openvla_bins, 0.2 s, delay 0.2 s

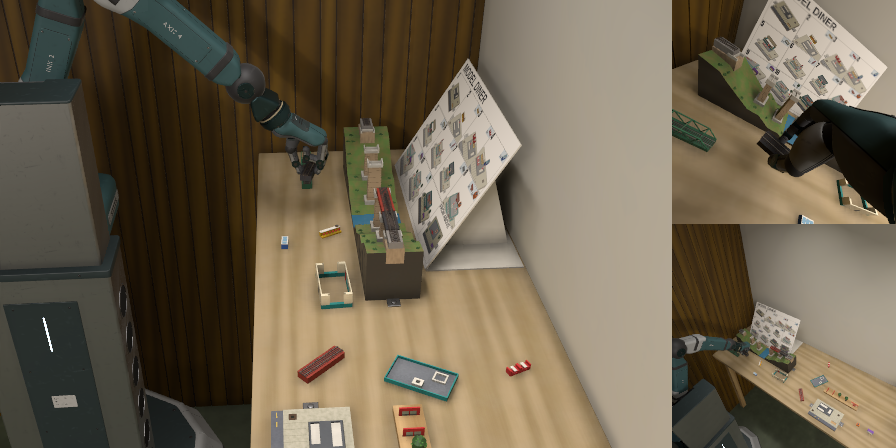R -56 -115 1601, 1 76 66, 100 4 -5, 10, tips 15 29 124, 15 63 125, 6 44 64. Base. Camera 867, 1 -84 -54

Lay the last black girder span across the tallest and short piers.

161 112 130 120 115 121 0 128 128 128 128 128 128 128 128 128 128 128 128
